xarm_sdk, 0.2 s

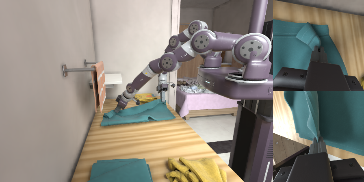R 334 -287 845, 0 61 -79, 33 -75 -57, 4. L 649 -117 832, 56 -29 -78, -6 -95 31, 4. Base. Camera 405 776 1212, 12 -96 -26, -99 -11 -3
right.set_servo_cartesian([333.7, -286.9, 845.0, -144.2, -11.4, 15.4])
right.set_gripper_position(38)
left.set_servo_cartesian([649.4, -117.0, 832.1, 158.1, -33.1, 9.0])
left.set_gripper_position(32)
base.move(0.0, 0.0, 0.0)

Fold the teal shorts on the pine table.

right.set_servo_cartesian([334.9, -301.3, 830.3, -139.8, -13.2, 15.4])
right.set_gripper_position(18)
left.set_servo_cartesian([648.1, -120.0, 824.7, 155.8, -32.4, 12.2])
left.set_gripper_position(23)
base.move(0.0, -0.1, 0.0)
